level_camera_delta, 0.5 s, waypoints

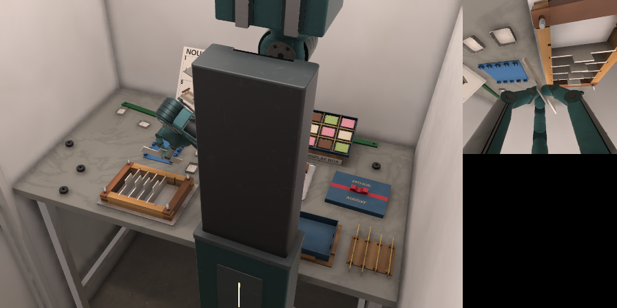R -206 886 1108, -45 84 29, -81 -24 -54, 1, tips 0 -7 152, 10 6 153, -7 4 152. Base. Camera 1012, 0 63 78, 100 0 0

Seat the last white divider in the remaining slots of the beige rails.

R500503464508430459499t500506497i490494494m508495495 B500500500
